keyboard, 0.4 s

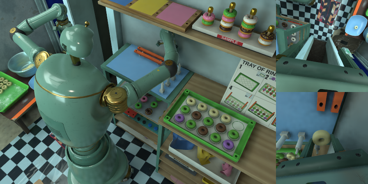R 205 1019 1095, 27 96 -9, 31 0 95, 52. L -503 936 1258, 0 100 0, -83 0 56, 110. Base. Camera 1105, -3 77 64, 100 3 0

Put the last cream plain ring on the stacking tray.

R> d6 r41 s9 x4
